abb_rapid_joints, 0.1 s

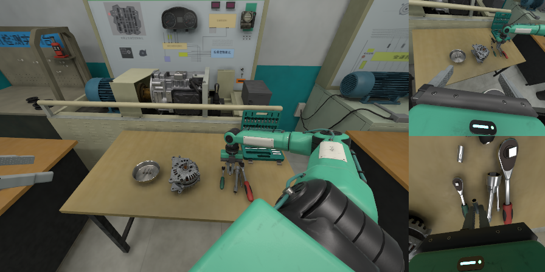R joints 21 74 -41 93 84 -80 -122, 441 -535 58, -17 15 -97, -73 -68 2, 10. L joints 56 30 -28 113 -93 87 -5, 559 73 453, 17 -77 -61, -95 -29 11, 110. Torso joints 681. Camera 120 -60 735, 59 -52 -62, -67 -75 0
T_ROB_R: MoveAbsJ [21.0,74.2,-41.2,92.9,84.5,-79.6,-121.9], vmax, fine, tool0;
T_ROB_R: g_MoveTo 10.3;
T_ROB_L: MoveAbsJ [56.3,29.9,-28.1,113.2,-93.2,87.3,-4.7], vmax, fine, tool0;
T_ROB_L: g_MoveTo 110.0;
Set_torso [680.9];

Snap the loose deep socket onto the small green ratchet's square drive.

T_ROB_R: MoveAbsJ [20.8,74.9,-41.4,95.0,81.5,-77.7,-119.5], vmax, fine, tool0;
T_ROB_R: g_MoveTo 0.5;
